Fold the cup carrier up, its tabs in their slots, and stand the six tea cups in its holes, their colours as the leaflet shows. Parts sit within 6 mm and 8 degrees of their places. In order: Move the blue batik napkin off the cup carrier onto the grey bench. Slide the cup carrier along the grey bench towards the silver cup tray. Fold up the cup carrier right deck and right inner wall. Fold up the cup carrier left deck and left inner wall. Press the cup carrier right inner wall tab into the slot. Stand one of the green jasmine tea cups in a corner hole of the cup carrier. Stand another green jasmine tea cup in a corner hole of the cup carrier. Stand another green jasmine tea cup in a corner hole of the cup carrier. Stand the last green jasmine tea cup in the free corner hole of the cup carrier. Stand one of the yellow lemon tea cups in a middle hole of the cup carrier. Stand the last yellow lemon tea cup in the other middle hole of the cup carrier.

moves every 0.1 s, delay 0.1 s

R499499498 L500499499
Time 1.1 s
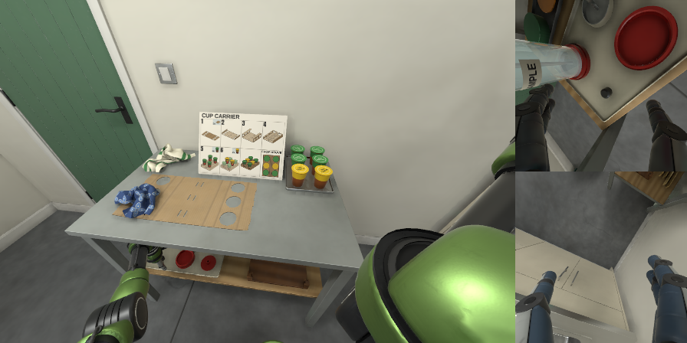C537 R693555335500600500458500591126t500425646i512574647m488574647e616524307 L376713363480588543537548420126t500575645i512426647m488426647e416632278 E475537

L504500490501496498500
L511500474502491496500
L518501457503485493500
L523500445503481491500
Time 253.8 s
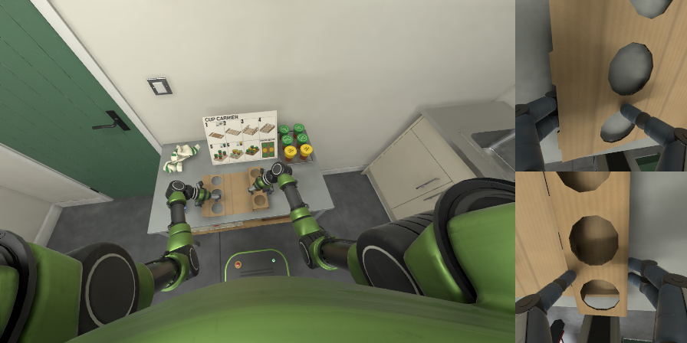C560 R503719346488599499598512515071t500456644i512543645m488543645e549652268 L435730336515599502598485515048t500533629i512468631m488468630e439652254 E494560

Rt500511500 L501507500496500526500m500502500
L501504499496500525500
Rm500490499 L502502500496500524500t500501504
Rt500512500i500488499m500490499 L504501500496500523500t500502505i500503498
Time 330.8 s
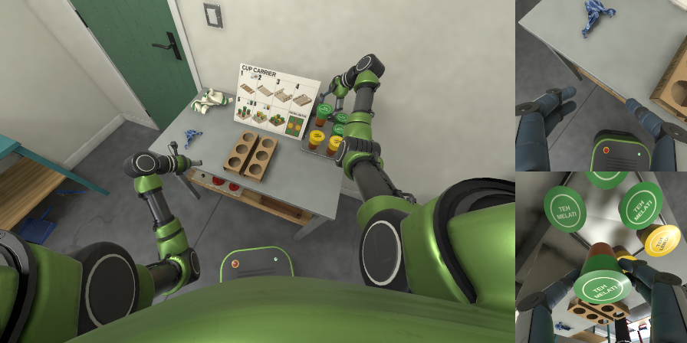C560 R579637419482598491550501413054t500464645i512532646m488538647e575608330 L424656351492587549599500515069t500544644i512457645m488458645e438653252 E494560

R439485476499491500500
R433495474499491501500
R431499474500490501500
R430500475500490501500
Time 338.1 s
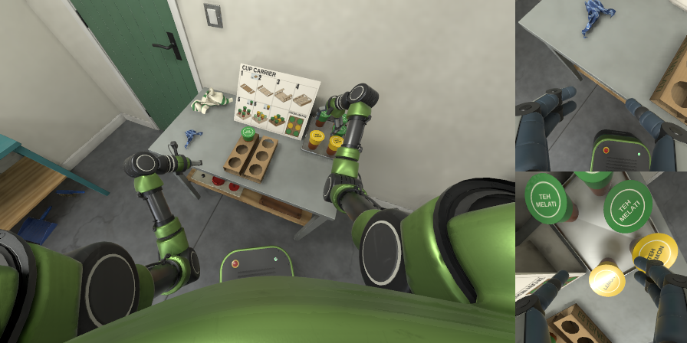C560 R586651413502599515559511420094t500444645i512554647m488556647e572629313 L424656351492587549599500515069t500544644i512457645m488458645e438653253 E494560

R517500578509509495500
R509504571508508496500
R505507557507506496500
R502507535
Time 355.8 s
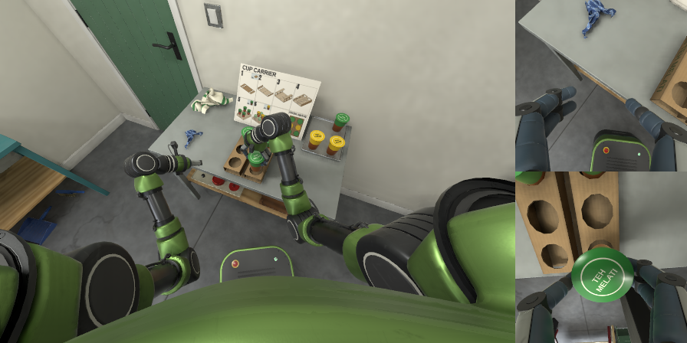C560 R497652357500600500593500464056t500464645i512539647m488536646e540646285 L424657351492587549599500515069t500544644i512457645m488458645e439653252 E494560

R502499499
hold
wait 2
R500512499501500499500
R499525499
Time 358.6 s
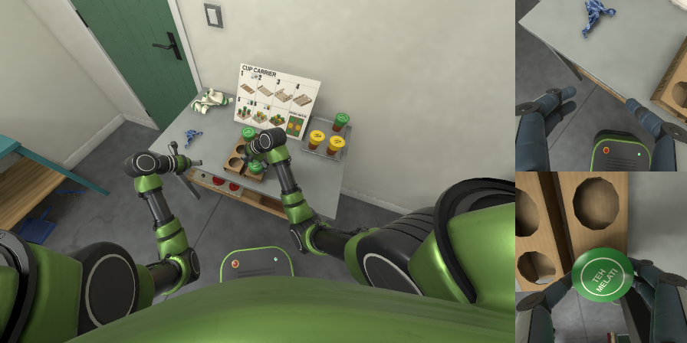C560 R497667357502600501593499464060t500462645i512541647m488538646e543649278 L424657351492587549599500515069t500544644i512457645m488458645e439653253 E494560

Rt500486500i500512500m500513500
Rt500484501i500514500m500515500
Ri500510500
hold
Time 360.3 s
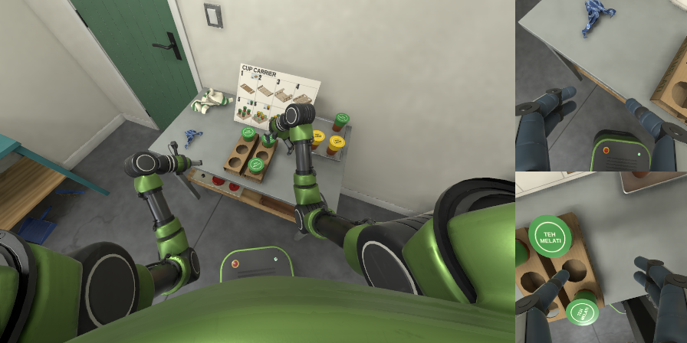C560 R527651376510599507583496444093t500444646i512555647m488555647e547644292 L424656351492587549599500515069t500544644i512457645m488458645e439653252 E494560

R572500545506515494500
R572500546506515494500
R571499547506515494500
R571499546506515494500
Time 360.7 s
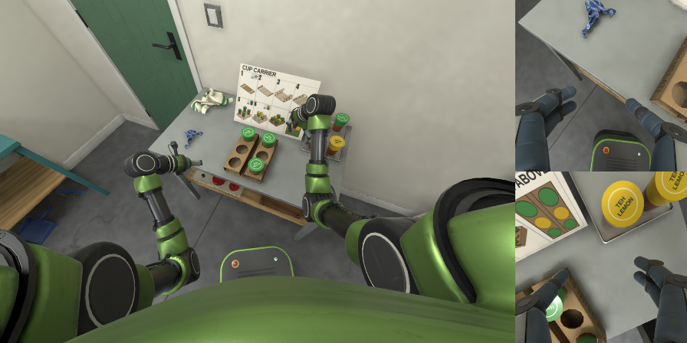C560 R555651394518598511570495428093t500444646i512555647m488555647e555639302 L424656351492587549599500515069t500544644i512457645m488458645e439653252 E494560

R572499545506515494500
R573499544506515494500
R573499545506515494500
R573499545507515494500
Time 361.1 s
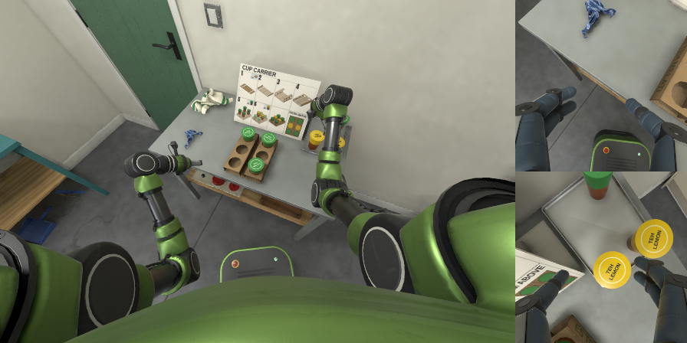C560 R576651408526596512557495418093t500444646i512555647m488555647e561634309 L424656351492587549599500515069t500544644i512457645m488458645e439653252 E494560

R572499546507515494500
R569500545506515495500
R560504540506513495500
R548508532505510496500
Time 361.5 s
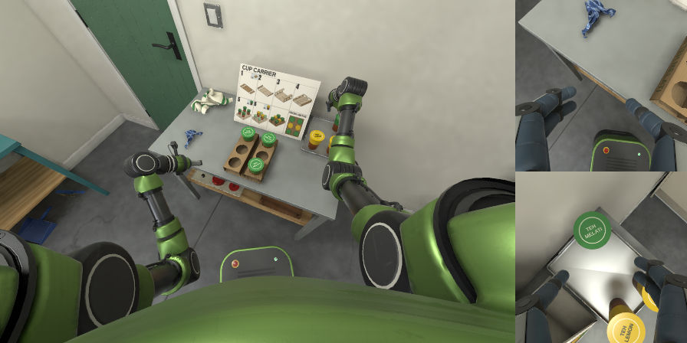C560 R604651426534593512539498408093t500444646i512555647m488555647e572619323 L424656351492587549599500515069t500544644i512457645m488458645e439653252 E494560

R529507519504506497500
R513503509
hold
hold
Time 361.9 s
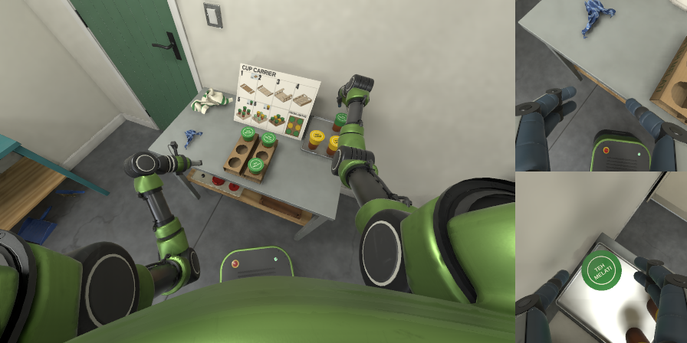C560 R615653432538592513532500405093t500444646i512555647m488555647e575614326 L424656351492587549599500515069t500544644i512457645m488458645e439653252 E494560

hold
hold
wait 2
R498499499
hold
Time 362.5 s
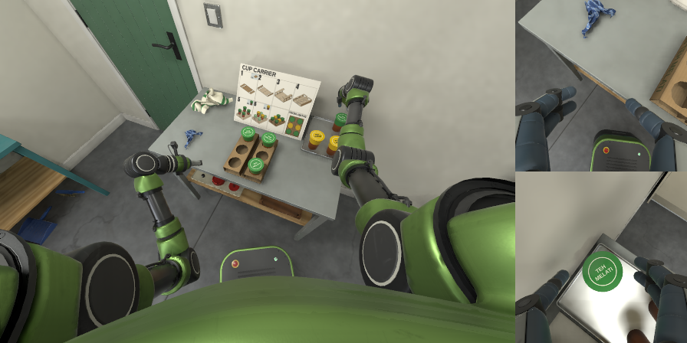C560 R615654433538591513532500405093t500444646i512555647m488555647e575614326 L424656351492587549599500515069t500544644i512457645m488458645e439653252 E494560

hold
hold
R499512498
R498525498
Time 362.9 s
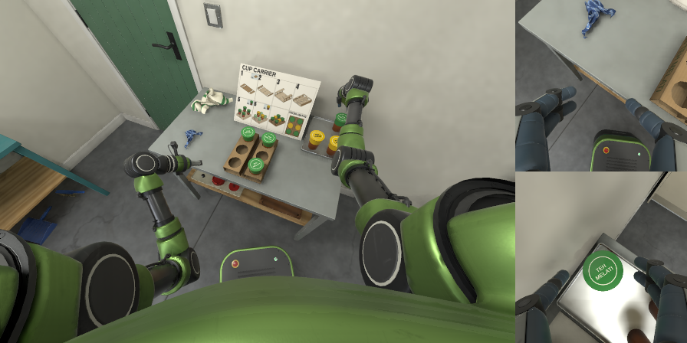C560 R614654433538591513532500405093t500444646i512555647m488555647e575614326 L424656351492587549599500515069t500544644i512457645m488458645e439653252 E494560

R498535497
R498534498
R499523498
R499511498
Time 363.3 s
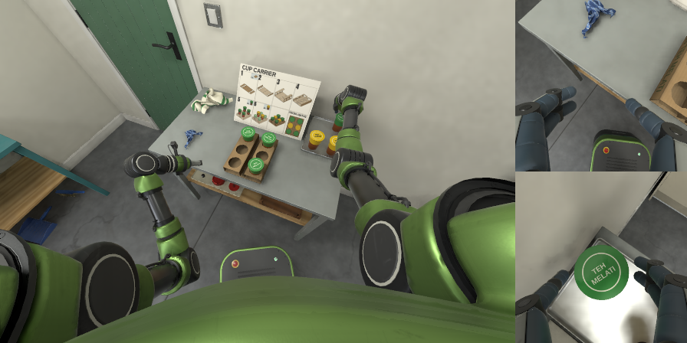C560 R614665432538591513532500405093t500444646i512555647m488555647e574615325 L424656351492587549599500515069t500544644i512457645m488458645e439653252 E494560

hold
hold
hold
Rt500503500i500497500m500496500
Rt500511500i500489500m500488500
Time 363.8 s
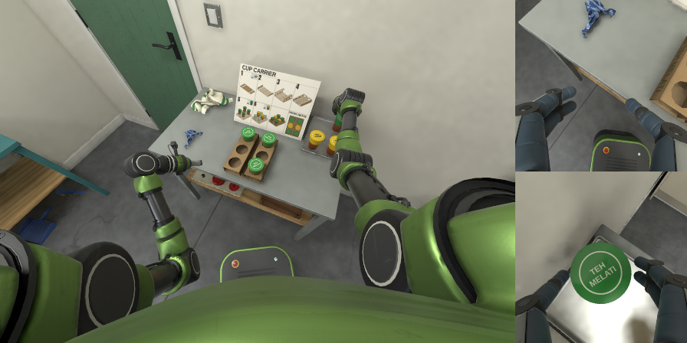C560 R614667432538591513532500405092t500445646i512554647m488554647e574616325 L424656351492587549599500515069t500544644i512457645m488458645e439653252 E494560

Rm500488500
Rt500511500i500489500m500488500
Rt500511500i500489500m500488500
Rt500511500i500488500m500489500
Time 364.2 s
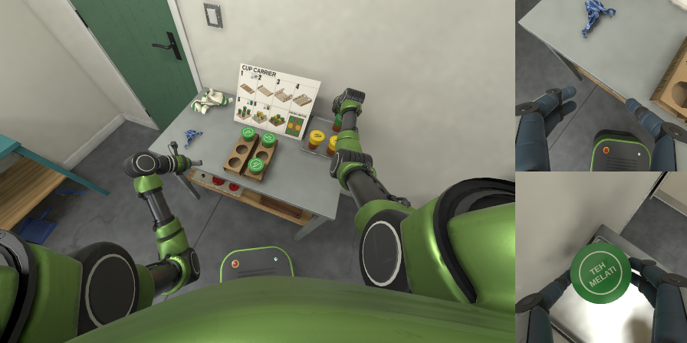C560 R614667432538591513532500405065t500458646i512541647m488540647e574616325 L424656351492587549599500515069t500544644i512457645m488458645e439653252 E494560

Rt500502500i500498500m500498500
Rt500506498i500495499m500496499
Rt500513497i500491498m500492498
Rt500517496i500487498m500488498
R500495499t500515497
R500477499t500517497i500485498m500486498
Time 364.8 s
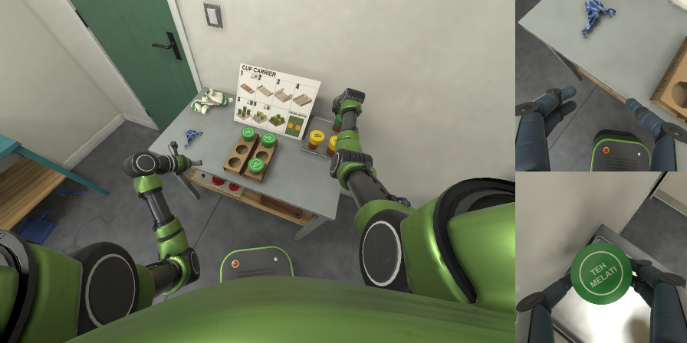C560 R614667432538591513532500405057t500463645i512538647m488536646e574616324 L424656351492587549599500515069t500544644i512457645m488458645e439653252 E494560

R500454499
R499434499
R494426496
R477436488500497500500
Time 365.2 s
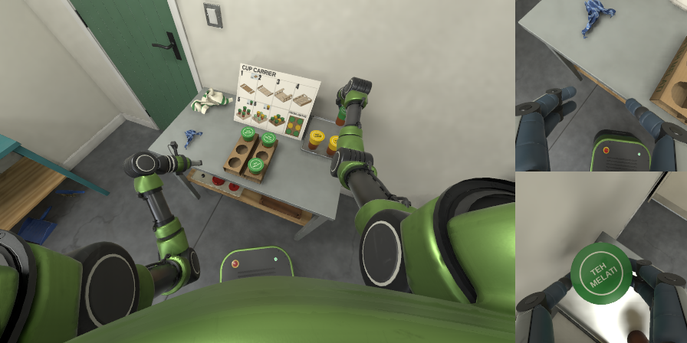C560 R614649432538591514532501405057t500463645i512538647m488535646e574614326 L424656351492587549599500515069t500544644i512457645m488458645e439653252 E494560

R457453480500494500500
R441475472499492500500
R433488468499491500500
R429496466499490500500
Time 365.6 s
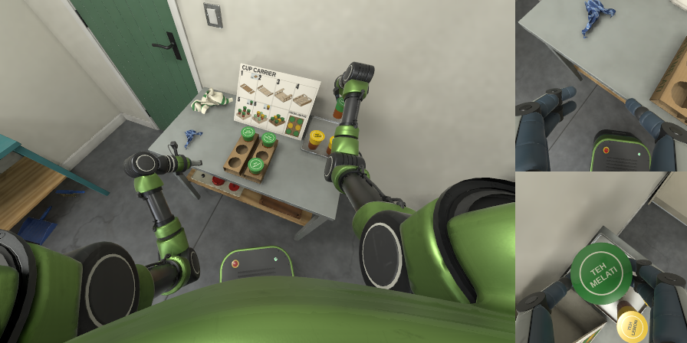C560 R600637426537591516539501408057t500463645i512538647m488535646e570619323 L424656351492587549599500515069t500544644i512457645m488458645e439653252 E494560

R428498466499490500500
R429499466500490500500
R429499467500490500500
R429500466500490500500
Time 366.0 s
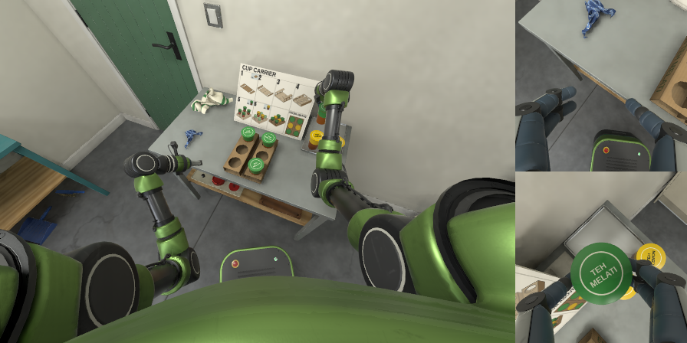C560 R573637413535591521551501414057t500463645i512538647m488535646e557631313 L424656351492587549599500515069t500544644i512457645m488458645e439653252 E494560

R428499466499490500500
R428499465499490500500
R428498466499490500500
R429499465499490501500
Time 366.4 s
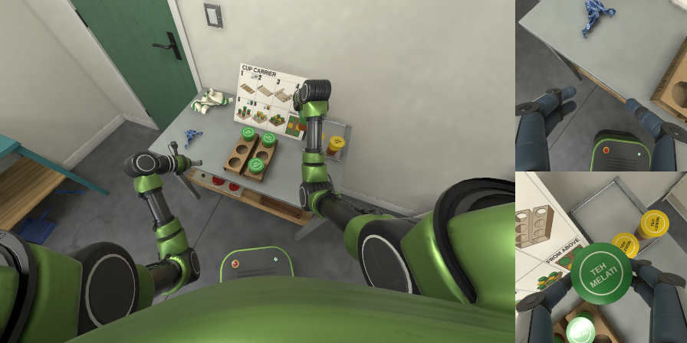C560 R548636402533591525560500420057t500463645i512538647m488535646e548637305 L424656351492587549599500515069t500544644i512457645m488458645e439653252 E494560

R429500466499490501500
R429500466500490501500
R429499467500490500500
R429499466500490500500
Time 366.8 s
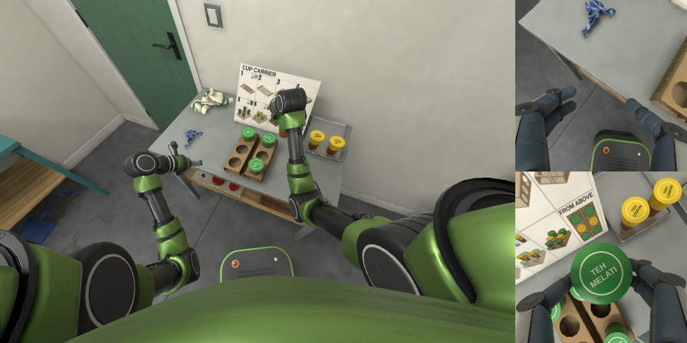C560 R527637392530591528568500427057t500463645i512538647m488535646e542640300 L424656351492587549599500515069t500544644i512457645m488458645e439653252 E494560

R429499466500490500500
R429499465500490500500
R430498464500490500500
R430499464499490501500
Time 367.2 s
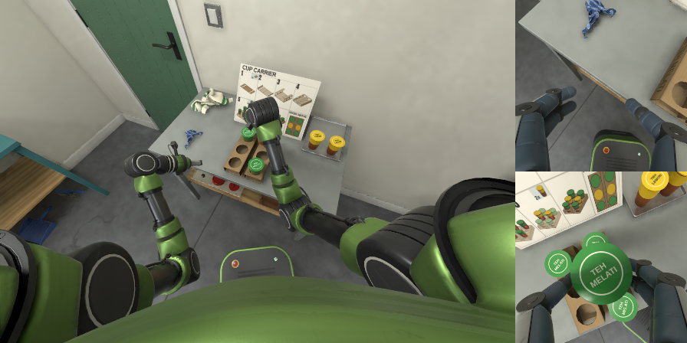C560 R499637379526591532578500437057t500463645i512538647m488535646e531641293 L424657351492587549599500515069t500544644i512457645m488458645e439653252 E494560

R431501464499490501500
R436511467500491501500
R443523471500492500500
R462537481
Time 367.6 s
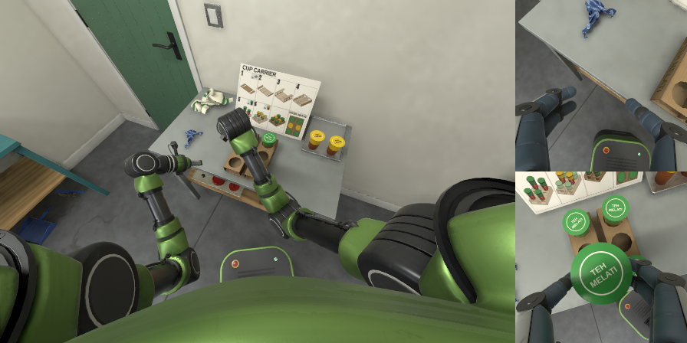C560 R477640368522591534584500446057t500463645i512538647m488535646e524641287 L424657351492587549599500515069t500544644i512457645m488458645e439653252 E494560

R481543490
R496533497500499501500
R501517499
hold
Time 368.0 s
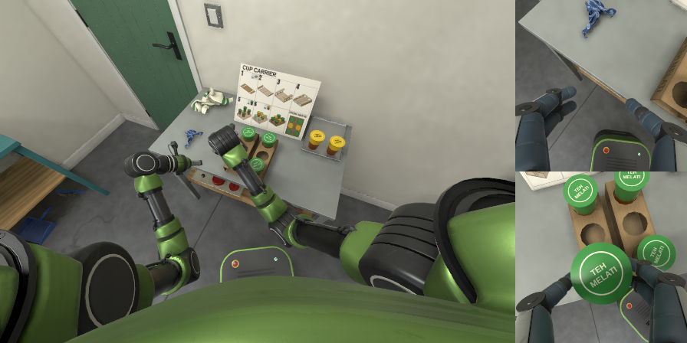C560 R471652366522591534585499448057t500463645i512538647m488535646e525644283 L424657351492587549599500515069t500544644i512457645m488458645e439653253 E494560

hold
hold
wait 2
R502499500
R503498500
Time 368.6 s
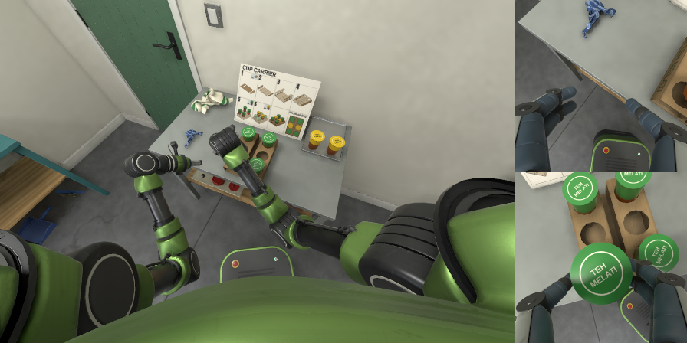C560 R471652366521591535585500448057t500463645i512538647m488535646e526644283 L424657351492587549599500515069t500544644i512457645m488458645e439653253 E494560

hold
R502498499
hold
hold
R501513499
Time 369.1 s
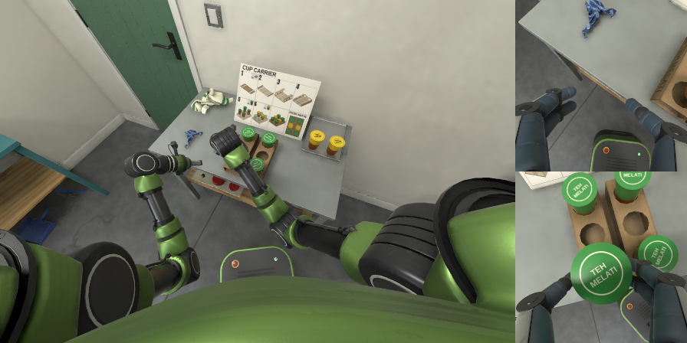C560 R472652366521591535585500448057t500463645i512538647m488535646e526644283 L424657351492587549599500515069t500544644i512457645m488458645e439653252 E494560

R501526498499500500500
R501535498
R501533498499500500500
R501528498499500500500
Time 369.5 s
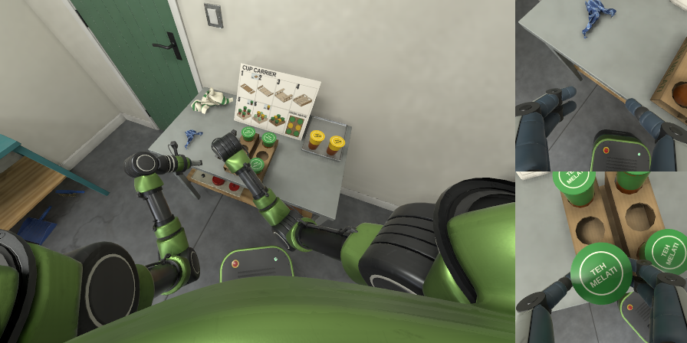C560 R472662366522592534585499448057t500463645i512538647m488535646e529646280 L424657351492587549599500515069t500544644i512457645m488458645e439653253 E494560

R501521498
R501512499
hold
hold
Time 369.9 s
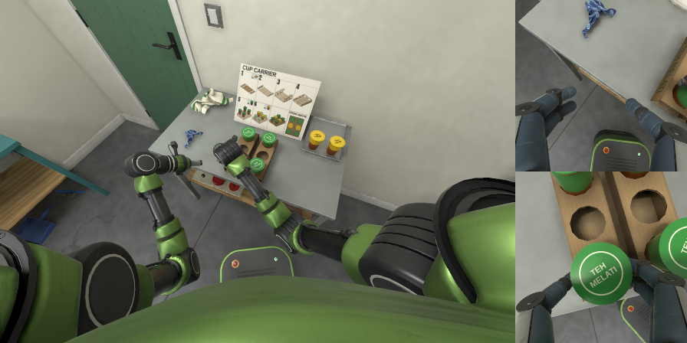C560 R472667366521592533585499448056t500463645i512538647m488535646e530647279 L424657351492587549599500515069t500544644i512457645m488458645e439653253 E494560

hold
R501499499
hold
hold
hold
R501499499
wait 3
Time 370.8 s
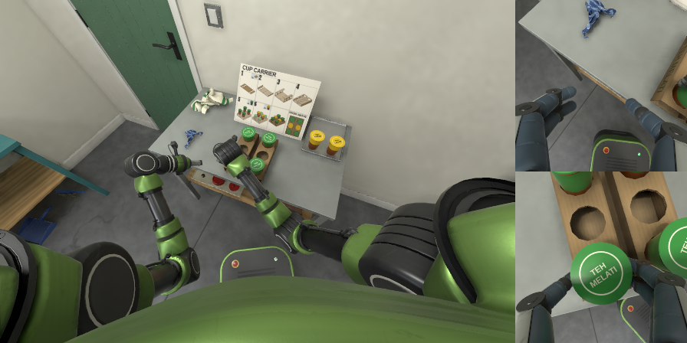C560 R472667366522592533585499448058t500462645i512538647m488536646e529646279 L424657351492587549599500515069t500544644i512457645m488458645e439653253 E494560

Rt500515498m500487498
Rt500507499i500493499m500494499
Rt500499500i500501500m500501500
Rt500499500i500502500m500502500
Rt500498500i500503500m500503500
Rt500497500i500504500m500504500
Rt500491500i500508500m500509500
Rt500484500i500515500m500517500
Ri500512500
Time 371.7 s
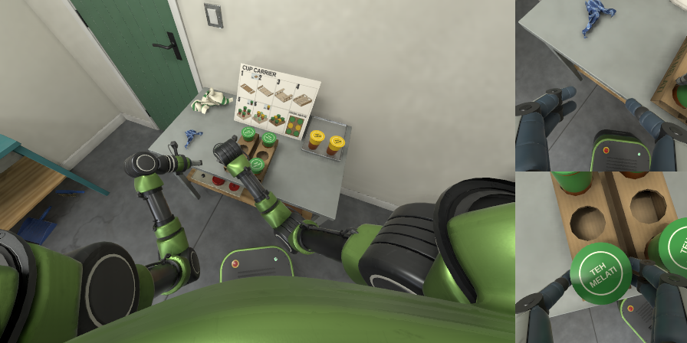C560 R472667366522592533585499448077t500452645i512547647m488545647e529646279 L424657351492587549599500515069t500544644i512457645m488458645e439653253 E494560

hold
Rt500497500
hold
hold
R501487499
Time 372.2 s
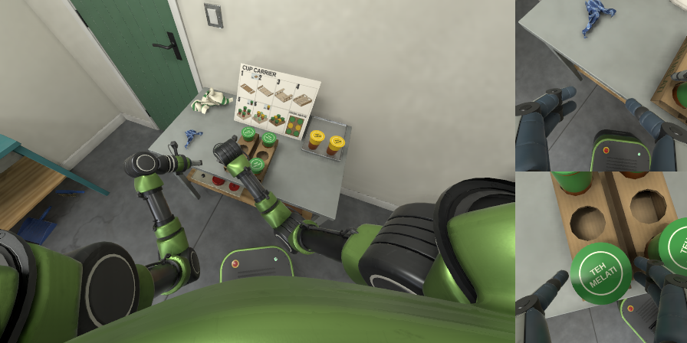C560 R472667366522592533585499448094t500444645i512554647m488555646e530646279 L424657351492587549599500515069t500544644i512457645m488458645e439653253 E494560

R502467500
R516455504499502501500
R536455511497505503500
R558468518496508505500
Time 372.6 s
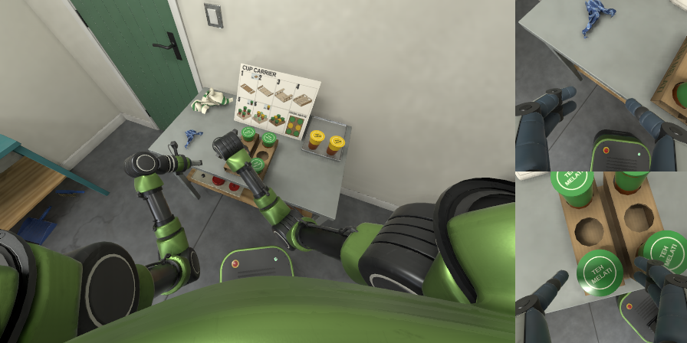C560 R477655367521593531584499446094t500444645i512554647m488555646e529645282 L424657352492587549599500515069t500544644i512457645m488458645e439653253 E494560

R572482523495510506500
R580493525494511506500
R582497526494512506500
R582499527494512506500
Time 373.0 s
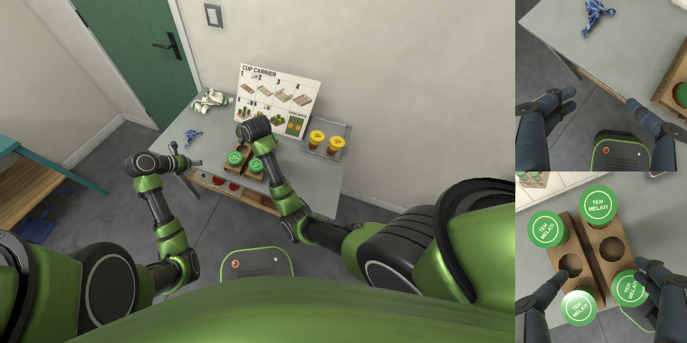C560 R502651376517596523577501436094t500444645i512554647m488555646e537645287 L424657351492587549599500515069t500544644i512457645m488458645e439653253 E494560

R582499527494512507500
R582499526494512507500
R583499525494511506500
R583499525494511506500
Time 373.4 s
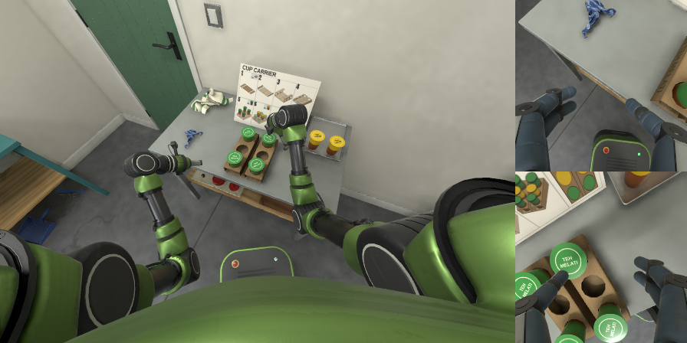C560 R530651385511598513567502426094t500444645i512554647m488555646e547644293 L424657351492587549599500515069t500544644i512457645m488458645e439653252 E494560

R583499525494512506500
R582499526494512507500
R581500526494512506500
R574503524495511506500
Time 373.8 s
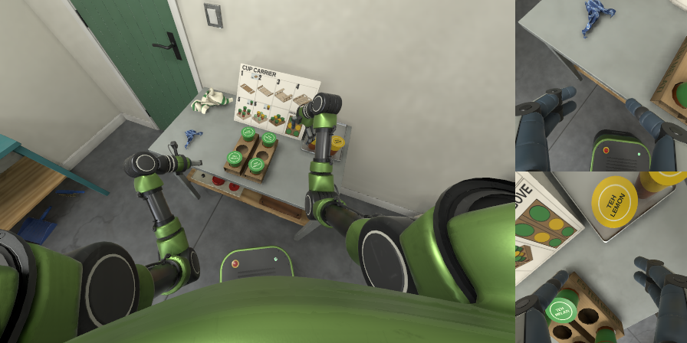C560 R554651393505600506557501418094t500444645i512554647m488555646e555641300 L424656351492587549599500515069t500544644i512457645m488458645e439653252 E494560

R564507521496509505500
R546508515497506503500
R525505508
R509501502500502500500
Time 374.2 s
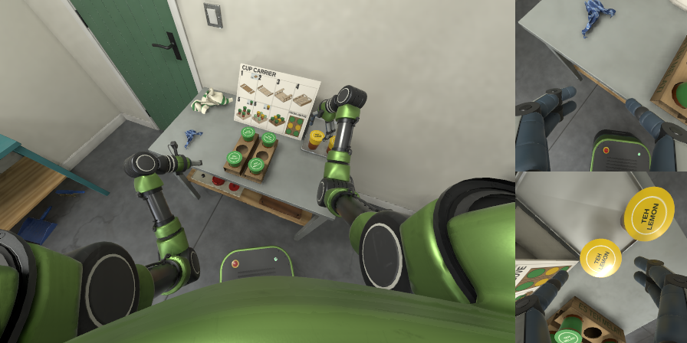C560 R575654400500600500549500413094t500444645i512554647m488555646e565634308 L424656351492587549599500515069t500544644i512457645m488458645e438653252 E494560

R501499499501501500500
hold
hold
hold
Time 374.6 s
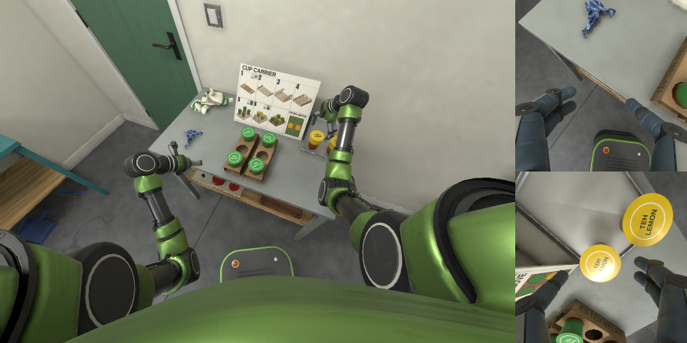C560 R576654400500600500548500412094t500444645i512554647m488555646e567634308 L424656351492587549599500515069t500544644i512457645m488458645e439653252 E494560

hold
R499499499
R498499499
hold
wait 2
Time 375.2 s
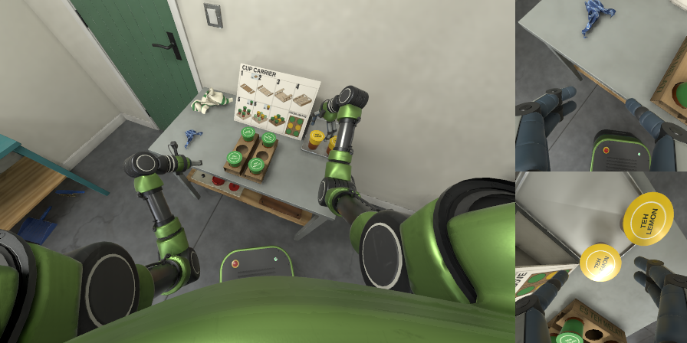C560 R576654400500600500548500412094t500444645i512554647m488555646e566634308 L424656351492587549599500515069t500544644i512457645m488458645e439653252 E494560

R499512499
R499525499
R498535498
R498534498
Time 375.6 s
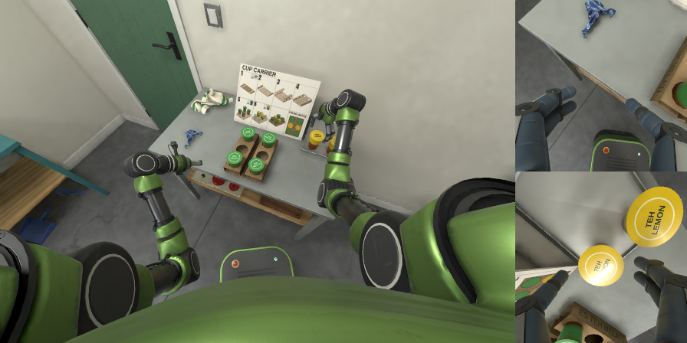C560 R575661400500600500548500412094t500444645i512554647m488555646e566636306 L424656351492587549599500515069t500544644i512457645m488458645e439653252 E494560

R498523498
R499511498
hold
R500500499
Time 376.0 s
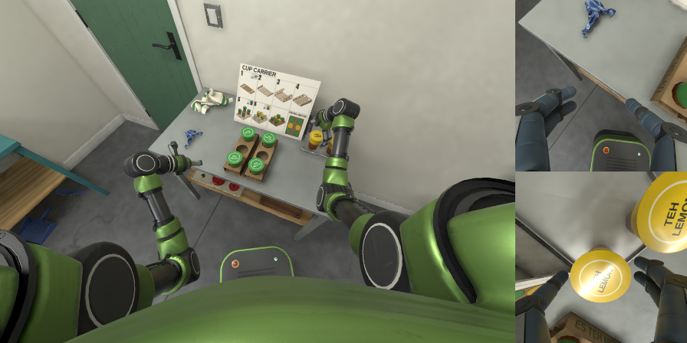C560 R575667400500600500548500412094t500444645i512554647m488555646e565637304 L424656351492587549599500515069t500544644i512457645m488458645e439653252 E494560

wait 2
Rt500509500i500492500m500491500
Rt500513500i500489500m500487500
Rt500513500i500488500m500487500
Rt500513500i500488500m500487500
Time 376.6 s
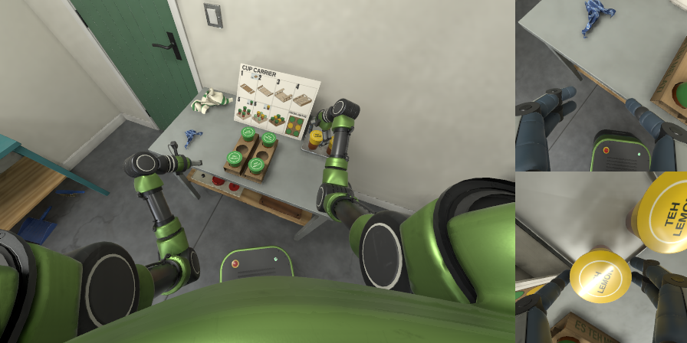C560 R575667400500600500548500412076t500453645i512547647m488546646e565637304 L424656351492587549599500515069t500544644i512457645m488458645e439653252 E494560

Rt500512500i500488500m500488500
Rt500502500i500499500m500498500
Rt500505500i500497500m500497500
Rt500511498i500493499m500492499
Rt500516497i500489498m500488498
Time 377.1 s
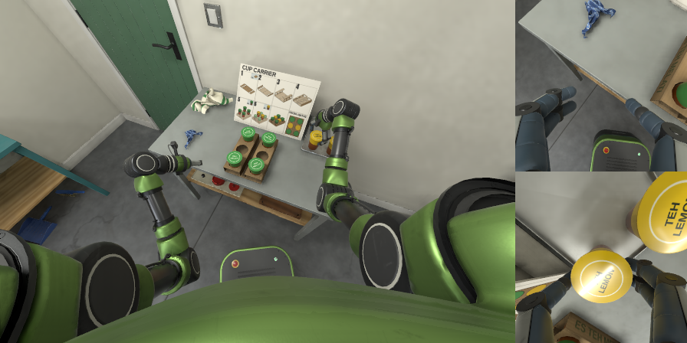C560 R575667400500600500548500412058t500462645i512538647m488537646e565637304 L424656351492587549599500515069t500544644i512457645m488458645e439653252 E494560

Ri500489498
R500488499t500517497i500486498m500485498
R500468499
R499447500i500486498
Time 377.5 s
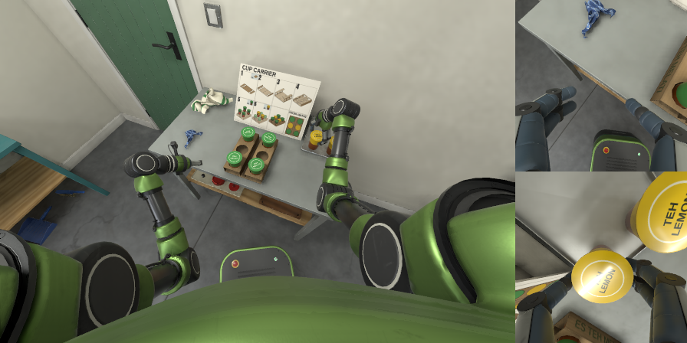C560 R575665400500600500548500412056t500464645i512538647m488537646e565637304 L424656351492587549599500515069t500544644i512457645m488458645e439653252 E494560

R499432499
R488433497500498500500
R471442495500494500500
R451460492499490500500
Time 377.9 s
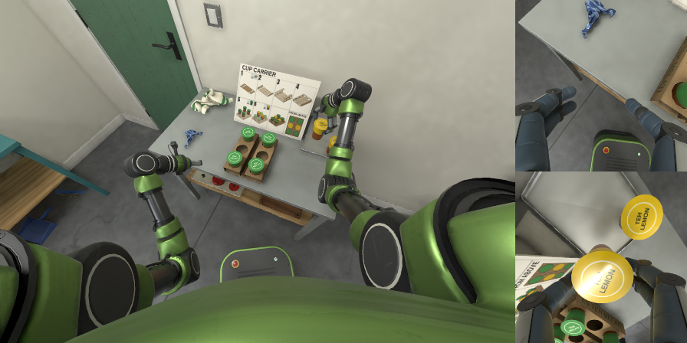C560 R571642399500600501550501413056t500464645i512538647m488537647e565631312 L424656351492587549599500515069t500544644i512457645m488458645e439653252 E494560

R437477490499487500500
R430490488499485500500
R427496488500484500500
R427498488500484500500
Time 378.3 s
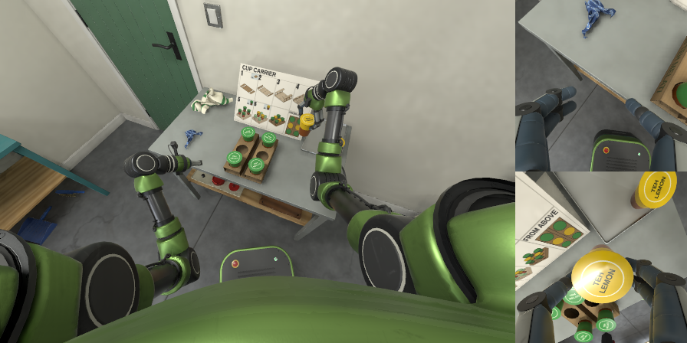C560 R549637396500600500564500423056t500464645i512538647m488537647e556631313 L424656351492587549599500515069t500544644i512457645m488458645e439653252 E494560

R427499489500485500500
R428499489500485501500
R428499489500485501500
R428499489500484501500
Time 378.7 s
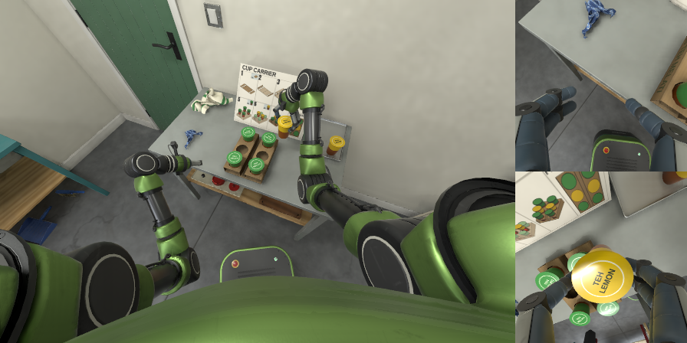C560 R524637393500600500577500436056t500464645i512538647m488537647e546632312 L424656351492587549599500515069t500544644i512457645m488458645e439653252 E494560

R428498489500484500500
R428498489500484500500
R428498488500485501500
R431505489500486501500
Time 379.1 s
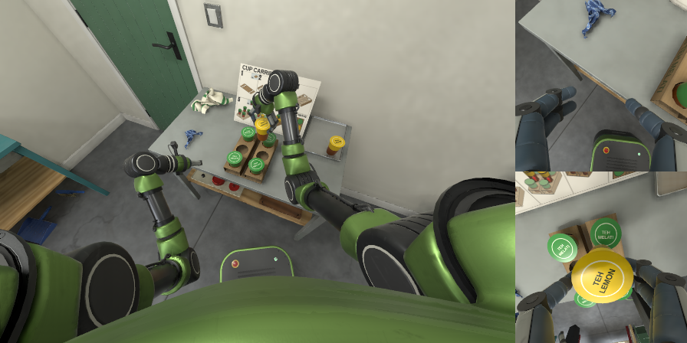C560 R499637389501600500587499451056t500464645i512538647m488536647e535629312 L424657351492587549599500515069t500544644i512457645m488458645e439653252 E494560

R437517490500487501500
R452530492500490500500
R473540494501494501500
R490538497
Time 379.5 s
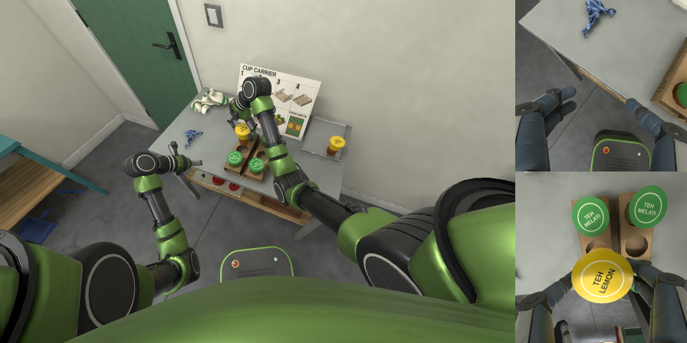C560 R482644387501600499593499462056t500464645i512538647m488536647e529628311 L424657351492587549599500515069t500544644i512457645m488458645e439653252 E494560

R499524498
hold
R501501499500500500500
hold
